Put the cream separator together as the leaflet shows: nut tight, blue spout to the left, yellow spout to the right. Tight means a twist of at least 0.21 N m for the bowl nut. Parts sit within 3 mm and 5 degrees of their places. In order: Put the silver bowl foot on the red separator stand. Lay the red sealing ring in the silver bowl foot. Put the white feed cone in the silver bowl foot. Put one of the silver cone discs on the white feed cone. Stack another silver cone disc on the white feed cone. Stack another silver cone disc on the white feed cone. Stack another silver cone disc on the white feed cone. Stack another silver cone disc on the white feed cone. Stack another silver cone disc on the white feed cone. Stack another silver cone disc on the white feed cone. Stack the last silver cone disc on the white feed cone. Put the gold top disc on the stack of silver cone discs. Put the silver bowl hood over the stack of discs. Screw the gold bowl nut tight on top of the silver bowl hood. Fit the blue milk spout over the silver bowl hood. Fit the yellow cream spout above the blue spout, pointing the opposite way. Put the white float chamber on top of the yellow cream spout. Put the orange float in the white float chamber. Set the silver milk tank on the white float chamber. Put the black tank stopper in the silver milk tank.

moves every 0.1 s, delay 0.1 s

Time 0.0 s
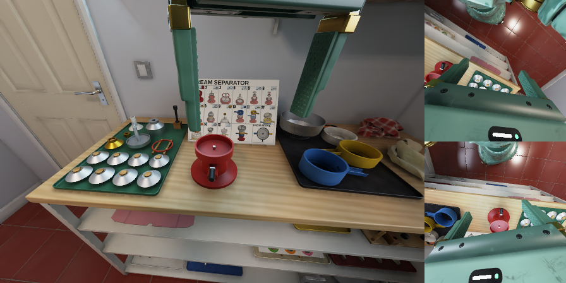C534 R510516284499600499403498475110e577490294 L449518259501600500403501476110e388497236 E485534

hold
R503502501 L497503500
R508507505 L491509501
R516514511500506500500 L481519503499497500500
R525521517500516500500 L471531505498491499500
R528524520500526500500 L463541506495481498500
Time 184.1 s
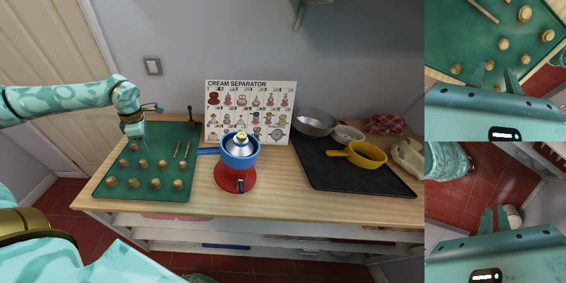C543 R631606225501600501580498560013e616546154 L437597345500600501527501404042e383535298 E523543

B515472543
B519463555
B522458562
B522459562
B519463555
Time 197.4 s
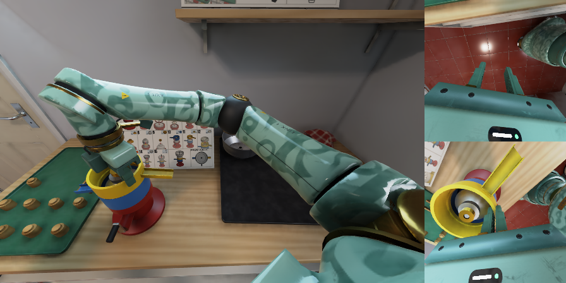C538 R449577305501600499584498446013e515540327 L369600243499600500594501466042e376537172 E468538

hold
R500498500
R500491500
R501485500
R504483502
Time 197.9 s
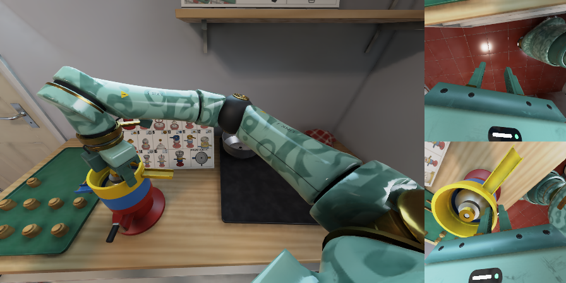C538 R449575304501600500584499446015e515538327 L369600243499600500594501466042e376537172 E468538

R509485506
R521490515e519497510
R533496525e534502516
R546500533500499499500e546502518
R554502538500498499500
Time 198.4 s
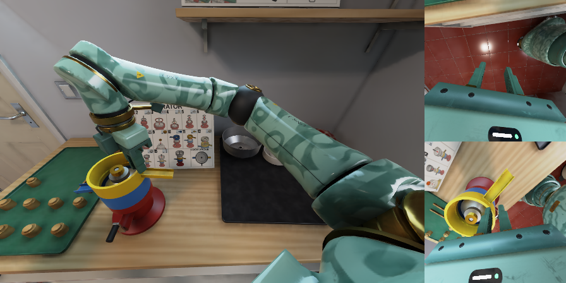C538 R457569311501600500584499446015e523536331 L369599243500600500594501466042e376537172 E468538

R556505541500497500500
R556507542500496500500
R557508542500496499500
R557508541500496499518
R557508541500496499500
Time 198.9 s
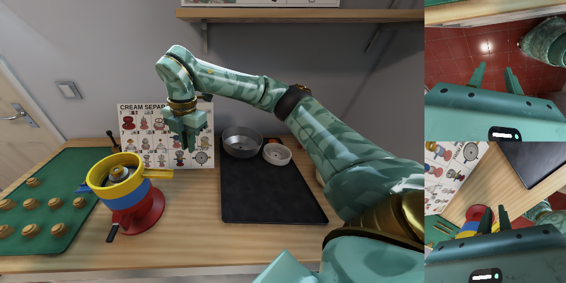C538 R486572333501600500587499450015e556537337 L369599243499600501594501466042e376537172 E468538

R557510539500496499500
R558511537500496499500
R560513536501496499500
R561515533501497500500
R562516530500497500500
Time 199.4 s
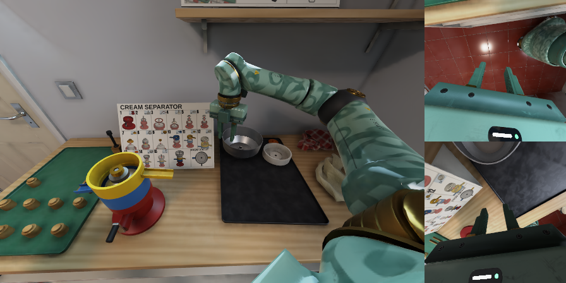C538 R521579356501600500591499458033e588539329 L369599243499600501594501466042e376537172 E468538

R563518527500496499500
R563519525501496499500
R563521521501496499500
R564524517500496499500
R564526513500497500500
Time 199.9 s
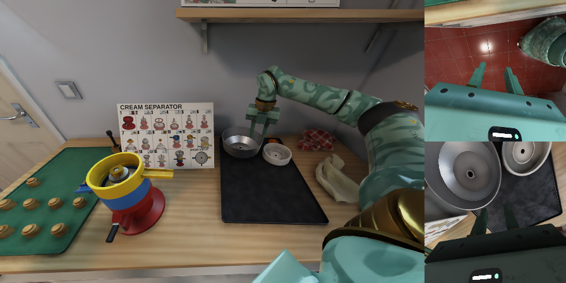C538 R551588368501600500593499463033e602542320 L369599243499600501594501466042e376537172 E468538

R564527510501497500500
R563527508
R560526508
R553524507
R543521506
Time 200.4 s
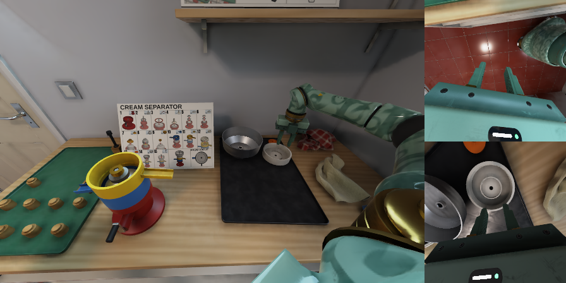C538 R585602374501600500595499468033e613544309 L369599243499600501594501466042e376537172 E468538

R526517503
R512513501
R504507500
hold
hold
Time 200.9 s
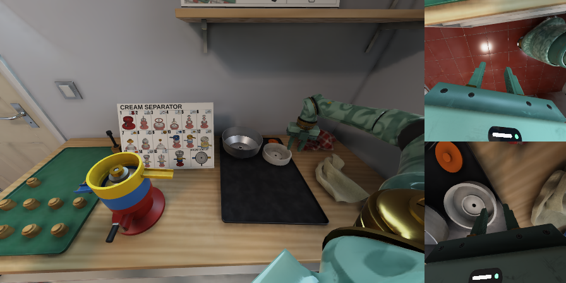C538 R598611376502600500595499467033e615544307 L369599243499600500594501466042e376537172 E468538

hold
R500504500
R499510500500499500500
R499516499
R499520499
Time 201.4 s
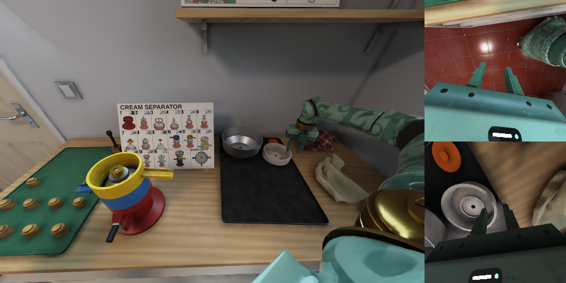C538 R598614376502600500595498468033e614545308 L369599243499600500594501466042e376537172 E468538

R499517499
R500511500
R500505500
hold
hold
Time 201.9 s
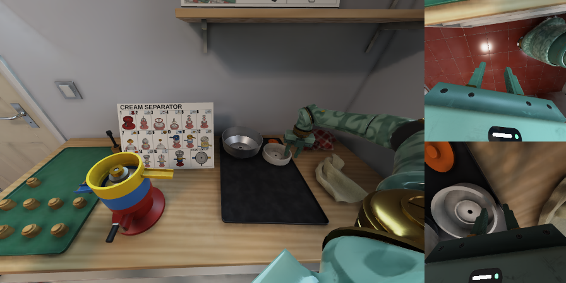C538 R597621376502600500595498468033e613546309 L369599243499600500594501466042e376537172 E468538

R500499500500500500466
hold
hold
hold
hold
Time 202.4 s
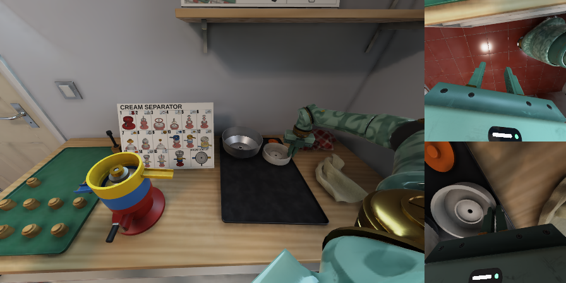C538 R597621376502600500595498468005e613546309 L369599243499600500594501466042e376537172 E468538

hold
R501492499
R501483498
R500472490
R499463479
R498457467
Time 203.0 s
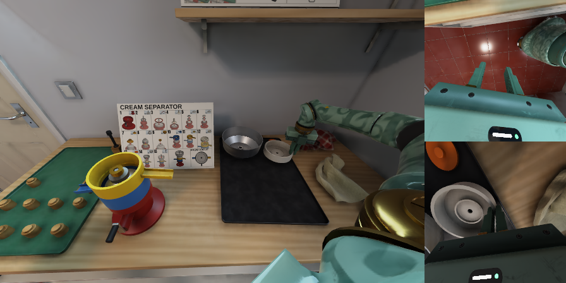C538 R598614374502600500595498468005e615544306 L369599243499600500594501466042e376537171 E468538

R497455458e521493466
R492458459
R485464463
R471467465
R456467466
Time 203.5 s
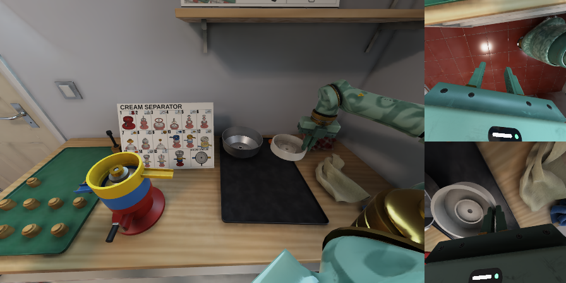C538 R594592355502600501595498468005e625540290 L369599243499600500594501466042e376537172 E468538

R446469468
R441472471
R439475475
R437476478
R435478479
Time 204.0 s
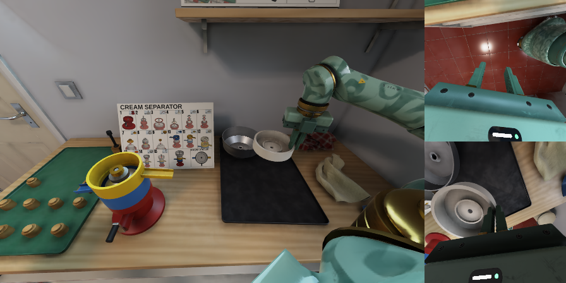C538 R566576339502600501595498468005e621539297 L369599243499600500594501466042e376537172 E468538

R434479480e457500552
R433480481e449494551
R433480483e439492548
R432481483e436488541
R431482483e433485533
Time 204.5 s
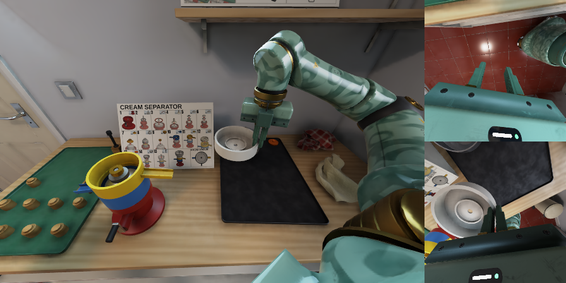C538 R528564328503600500595498468005e589536328 L369599243499600500594501466042e376537171 E468538

R432483483e430480524
R432485483e429482516
R432486483
R433488483
R433492483
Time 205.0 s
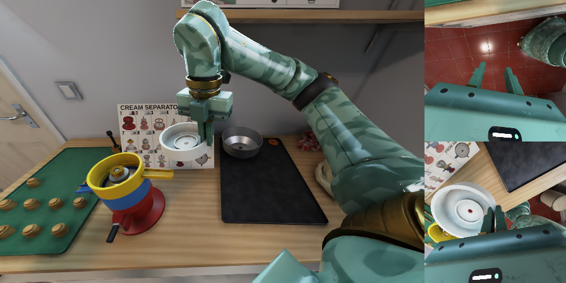C538 R495557320503600500595497468005e559529336 L369600243499600500594501466042e376537172 E468538

R432495483
R434500483
R439506484
R453514487
R468520491
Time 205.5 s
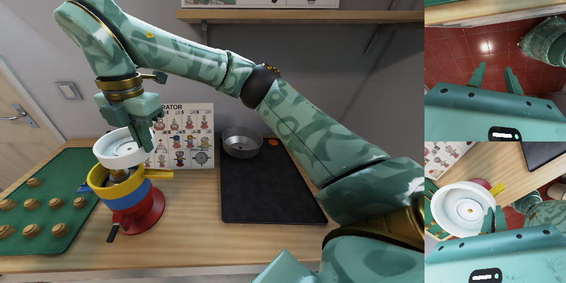C538 R458557311503600500595497468004e521526328 L369600243499600500594501466042e376537172 E468538

R483521495
R493518498
R498510498
R500503499
hold
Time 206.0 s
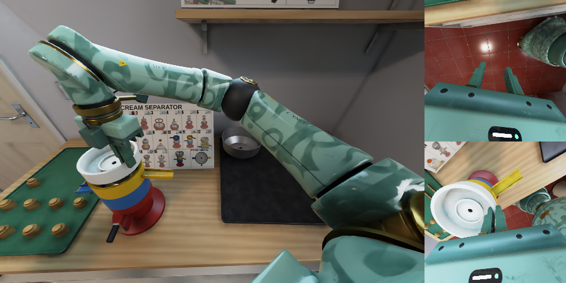C538 R451565309502600500595498468004e517531327 L369600243499600500594501466042e376537172 E468538

hold
R499500498
R498501497
R499503498e497507500
R500506499
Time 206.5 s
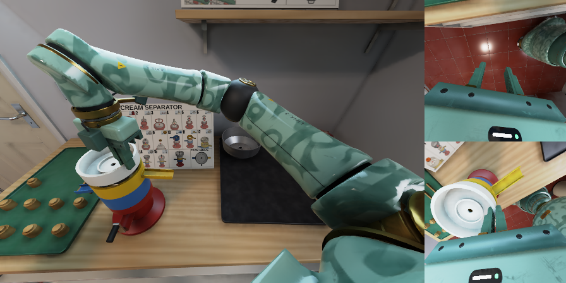C538 R450566308502600500595498468004e516532327 L369600243499600500594501466042e376537172 E468538

R501506500
R501505500
hold
hold
hold
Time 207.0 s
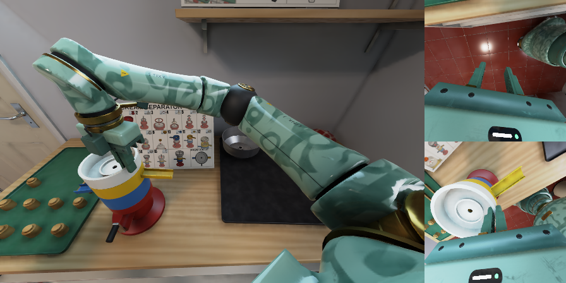C538 R451568308502600500595498468004e516534328 L369599243499600500594501466042e376537172 E468538

R500500500500500500514
R500500500500500500511
hold
hold
R501495499
R501488499
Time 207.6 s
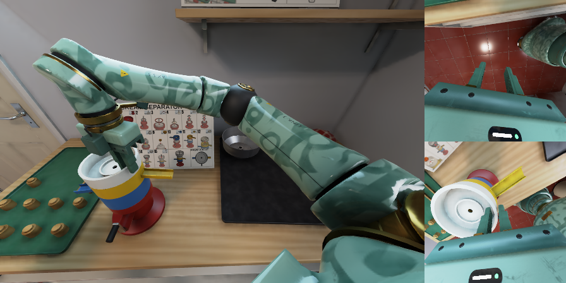C538 R450568308502600500595498468015e516534328 L369599243499600500594501466042e376537172 E468538

R502484500
R505484502
R513487508
R525493516
R537498526
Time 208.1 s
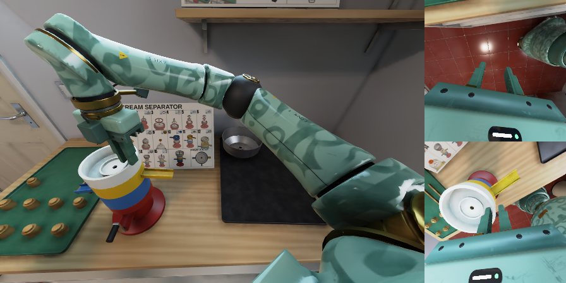C538 R453561310502600500595498468015e519529328 L369599243499600501594501466042e376537172 E468538

R547502534501500499500
R553504538503499499500
R555506539504498499500
R556508539504498498500
R557508539505498497500e557503501
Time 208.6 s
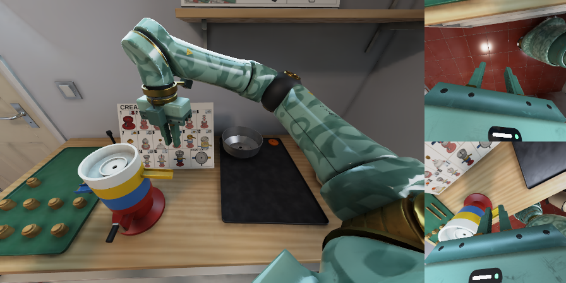C538 R478563328502600504595499470015e545530336 L369599243499600501594501466042e376537172 E468538

R556508539505497498524e555505497
R556510539505497498500
R556512539505497498500
R555514539505498498500
R554516539505498498500
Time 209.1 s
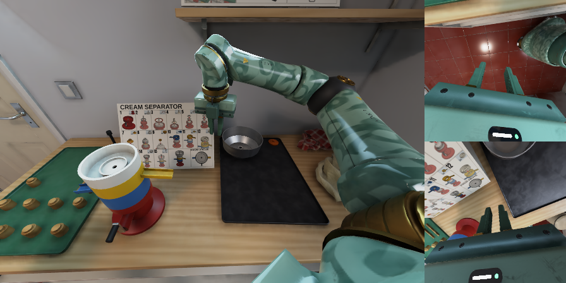C538 R508568349504599512597499474015e575532333 L369599243500600501594501466042e376537171 E468538

R554518539505498498500
R554519539506498498500
R553521538506497498500
R552522537505497499500
R551524537505498499500
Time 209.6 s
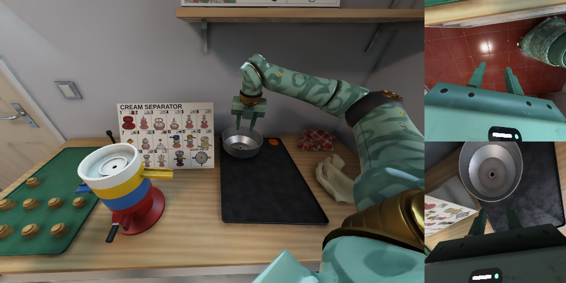C538 R539579372506597522598499479039e598539323 L369599243499600501594501466042e376537172 E468538

R550526537506498499500
R550528537506498499500
R550529537506498499500
R549530537505498499500
R549531537504498499500
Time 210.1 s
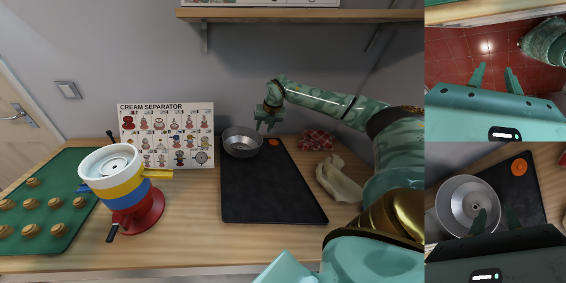C538 R563593390506595530598499483039e605543318 L369599243499600501594501466042e376537172 E468538

R548532536503499499500
R543531532
R535528526
R524523518
R512518509
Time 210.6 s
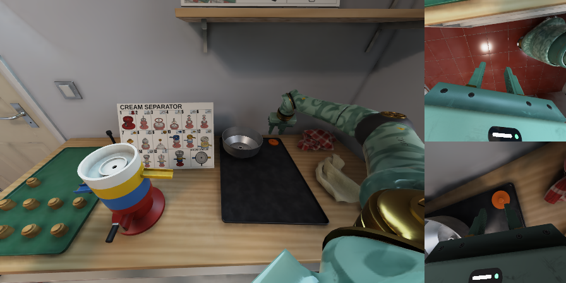C538 R587609407506594533599499484039e601548320 L369599243499600501594501466042e376537171 E468538

R504511504
R501504501
R501501500501500500500
hold
hold
